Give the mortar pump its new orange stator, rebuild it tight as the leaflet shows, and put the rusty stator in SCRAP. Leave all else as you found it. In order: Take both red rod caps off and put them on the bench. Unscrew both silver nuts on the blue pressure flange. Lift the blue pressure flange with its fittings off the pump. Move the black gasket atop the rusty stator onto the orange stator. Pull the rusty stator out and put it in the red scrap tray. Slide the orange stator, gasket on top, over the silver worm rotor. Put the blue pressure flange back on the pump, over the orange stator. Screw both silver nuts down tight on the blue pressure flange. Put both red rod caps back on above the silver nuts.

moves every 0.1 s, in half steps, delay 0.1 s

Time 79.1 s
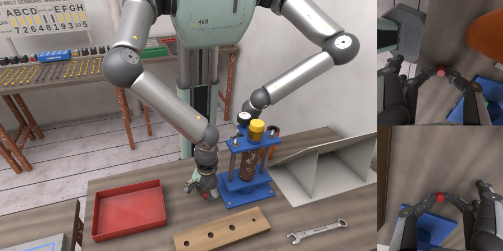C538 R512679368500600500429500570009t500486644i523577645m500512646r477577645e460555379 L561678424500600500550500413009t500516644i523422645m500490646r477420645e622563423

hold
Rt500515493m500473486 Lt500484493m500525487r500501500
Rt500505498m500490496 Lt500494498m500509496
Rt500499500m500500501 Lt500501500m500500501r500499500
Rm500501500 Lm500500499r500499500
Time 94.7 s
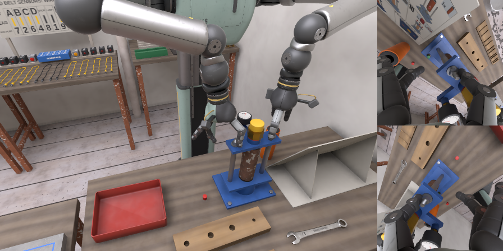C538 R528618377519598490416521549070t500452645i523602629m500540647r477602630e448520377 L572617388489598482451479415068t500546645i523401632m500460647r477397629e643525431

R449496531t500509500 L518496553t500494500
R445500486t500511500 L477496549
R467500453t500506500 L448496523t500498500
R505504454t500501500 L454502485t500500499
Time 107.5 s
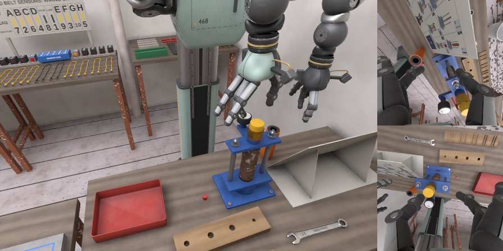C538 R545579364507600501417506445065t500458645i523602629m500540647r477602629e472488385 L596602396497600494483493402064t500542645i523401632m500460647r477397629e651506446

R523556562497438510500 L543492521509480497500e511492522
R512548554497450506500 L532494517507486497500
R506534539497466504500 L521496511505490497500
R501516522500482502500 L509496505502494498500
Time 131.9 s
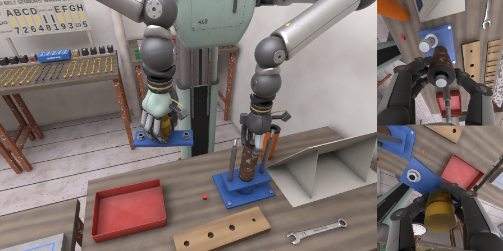C538 R481599366494600505430499429037t500470645i523509648m500525646r477516646e425496393 L551626378500600501498501400048t500535645i523479647m500470646r477478647e609520410

L501482504t500475493i500512496m500513497r500514495
L501464504m500514497
L502442502t500476493
L499414504
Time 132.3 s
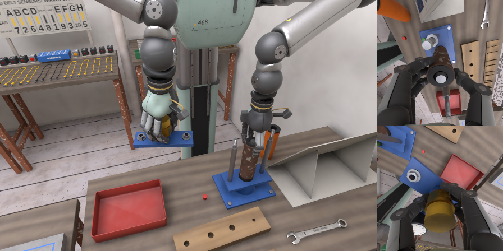C538 R481599366494600505430499429037t500470645i523509648m500525646r477516646e425496393 L551622378500600501498501400046t500534645i523480646m500470647r477478647e609518410

L501390504e506436515
L502378502e499412522
L502378502e494406527
L500376502e491410531
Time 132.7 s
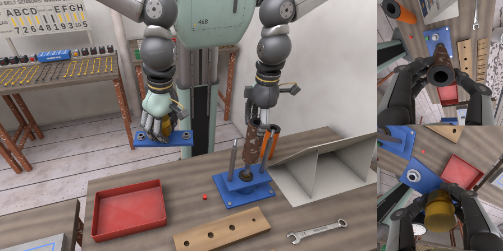C538 R481599366494600505430499429037t500470645i523509648m500525646r477516646e425496393 L551597378500600500498500400046t500534645i523480646m500470647r477478647e611499415

L500378502e485410536
L494390487500488500500e470424528
L480414461500470500500e444444512
L467456438500454500500e425482487
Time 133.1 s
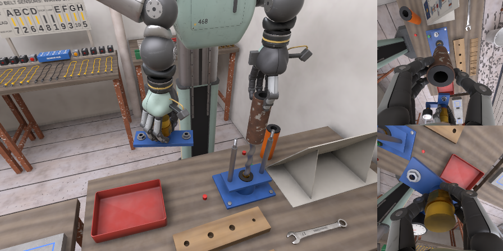C538 R481599367494600505430499429037t500470645i523509648m500525646r477516646e425496392 L550577376500600500504500400046t500534645i523480646m500470646r477478647e608486421

L461502425498444500500e422522466
L467532436498448500500e435544462
L478534458498462500500e456542471
L492520483498476500500e474528482
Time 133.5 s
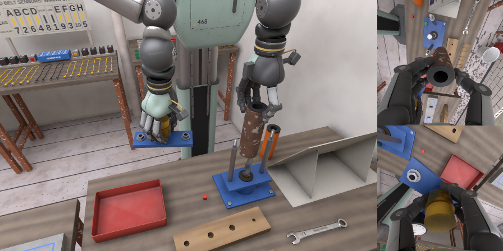C538 R481600366494600505430499429037t500470645i523509648m500525646r477516646e425496392 L542579361500600501540501408046t500534645i523480646m500470647r477478647e593487416

L502504500498490502500e489512492
hold
hold
hold
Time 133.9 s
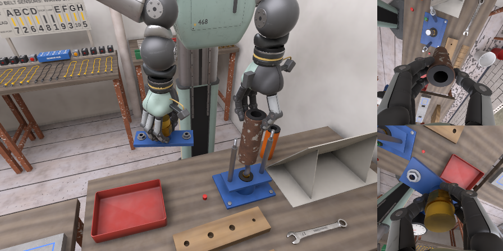C538 R481599367494600505430499429037t500470645i523509648m500525646r477516646e425496393 L541582359500600500547501412046t500534645i523480646m500470647r477478647e591491414

hold
L499494504
L499494504
hold
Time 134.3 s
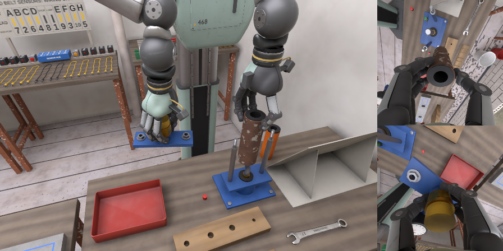C538 R481600366494600505430499429037t500470645i523509648m500525646r477516646e425496393 L541582359500600500547501412046t500534645i523480646m500470647r477478647e590491414

hold
hold
hold
B500500499
B501498492
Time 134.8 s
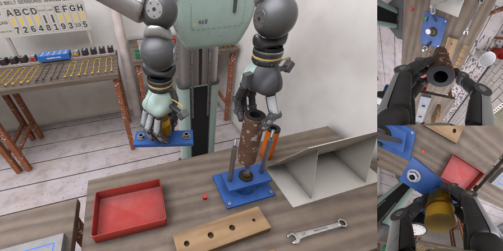C538 R481599366494600505430499429037t500470645i523509648m500525646r477516646e425496393 L541582359500600500547500412046t500534645i523480646m500470647r477478647e590491414

B501494480
B502490465
B503486451
B504483440
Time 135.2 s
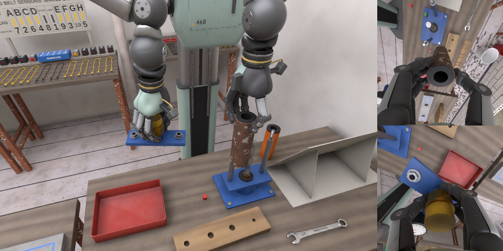C538 R473599368494600506426499433037t500470645i523509648m500525646r477516646e417496397 L532582357499600500542501409046t500534645i523480646m500470647r477478647e583491409

B504480433
B504479428
Ri500492497m500485495 B504479427
B504480430
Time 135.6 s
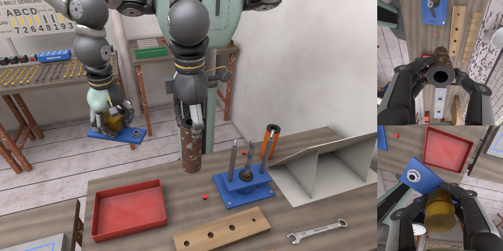C538 R436600377496600507413500451037t500470645i523509648m500525646r477516646e387496421 L491582353500600501520501402046t500534645i523480646m500470647r477478647e550491391

B504481434
B503484444
B503487454
B502491468
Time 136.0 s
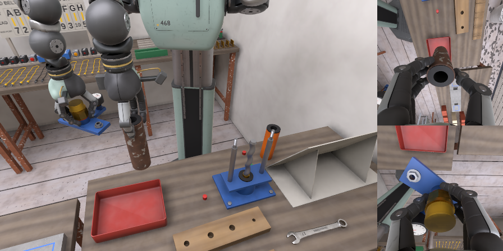C538 R411599391497600507406500467037t500470645i523509648m500525646r477516646e372496438 L461582358500600500503500400046t500534645i523480646m500470647r477478647e530491385

B501495482
hold
hold
hold
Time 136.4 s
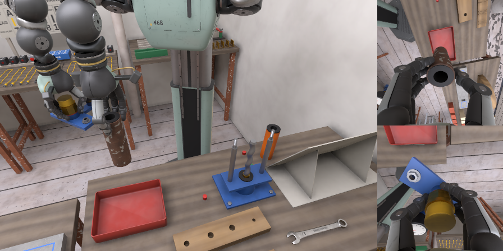C538 R403599396497600508404499473037t500470645i523509648m500525646r477516646e367496446 L451582360500600500497500400046t500534645i523480646m500470647r477478647e522491383

hold
Li500510497
R499488506500502498500
hold
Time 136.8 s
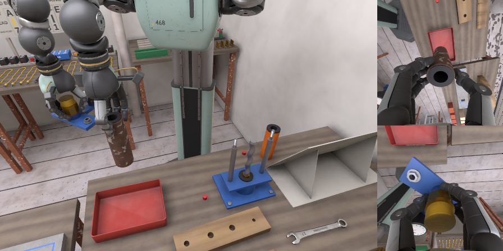C538 R403599396497600508404499473037t500470645i523509648m500525646r477516646e367496447 L451582360500600500497500400046t500534645i523480646m500470647r477478647e521491384

hold
hold
R506488501
R504488503 L503504505
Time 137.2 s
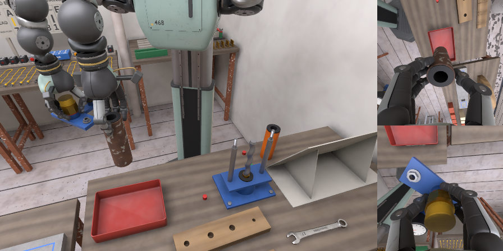C538 R403599396498600507404500473037t500470645i523509648m500525646r477516646e367496447 L451582360500600500497500400046t500534645i523480646m500470647r477478647e521491384

L503524505
L505552505
L508578503
L510596503500500500500
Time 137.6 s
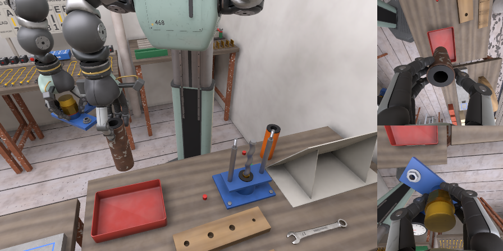C538 R403599396498600507404500473037t500470645i523509648m500525646r477516646e367496447 L451589360500600500497500400046t500534645i523480646m500470647r477478647e521495382

L510604503
L508606503
L507608505
L507606505500500500500e474570498
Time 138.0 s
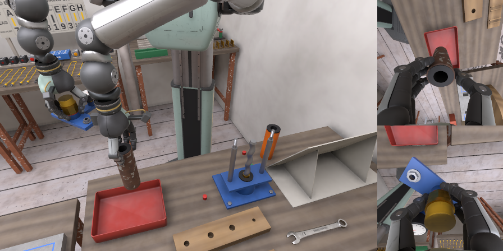C538 R403599396498600507404500473037t500470645i523509648m500525646r477516646e367496447 L452613360501600501497501400046t500534645i523480646m500470647r477478647e518509378

L507604505e473568502
L508590503
L506568503
L506546503e490546502
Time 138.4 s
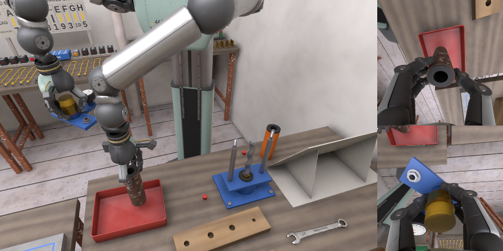C538 R403599396498600507404500473037t500470645i523509648m500525646r477516646e367496447 L453636360501600501497502400046t500534645i523480646m500470647r477478647e514524377

L506524503498500500500e493536503
L505508505e497522504
Le498510502
hold
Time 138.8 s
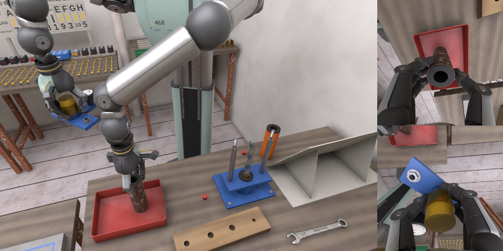C538 R403599396498600507404500473037t500470645i523509648m500525646r477516646e367496447 L453645360501600501497501400046t500534645i523480646m500470647r477478647e513532378

L504496503
hold
hold
L504492503
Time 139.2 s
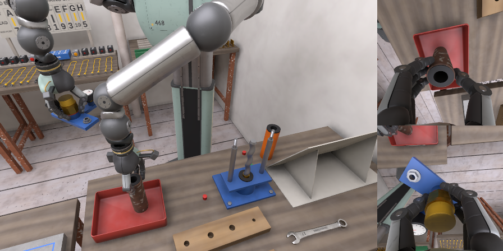C538 R403599396498600507404500473037t500470645i523509648m500525646r477516646e367496447 L453645360502600501497501400046t500534645i523480646m500470647r477478647e513532378

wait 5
L504492503
Lm500515496
L504498503t500483496i500507498m500511497r500510497
L503498505500496500500t500495499i500502499m500503499r500503499
L503500505t500501500i500499500m500499500r500499500
L503500505500496502500
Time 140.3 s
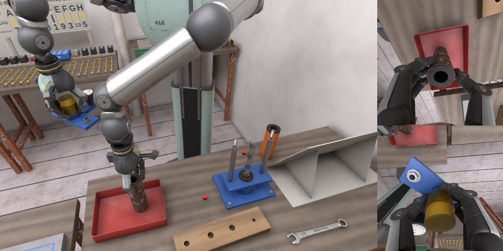C538 R403599396498600507404500473037t500470645i523509648m500525646r477516646e367496447 L453645360502600501499501400048t500535645i523480646m500469646r477477647e513532378

Li500499500m500499500r500499500
R504488503 L504500503500500500500t500501500i500498500m500499500r500499500
Lt500503500i500496500m500496500r500497500
Lt500507500i500489500m500493500r500490500
